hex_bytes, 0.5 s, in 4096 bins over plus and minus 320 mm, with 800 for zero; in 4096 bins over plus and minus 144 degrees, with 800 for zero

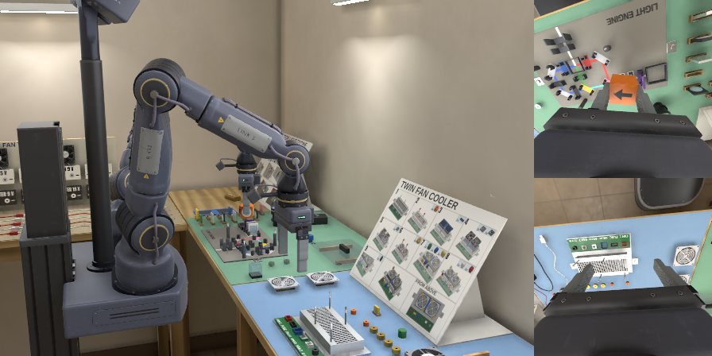R 53 444 1225, 0 100 0, -31 0 95, 110. L -69 507 1872, 0 100 -1, 2 1 100, 43. Base. Camera 605, 0 21 98, 100 0 0

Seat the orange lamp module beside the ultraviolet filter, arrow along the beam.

8008037FF80080080000080F9E38CF8017FC712B33800800800
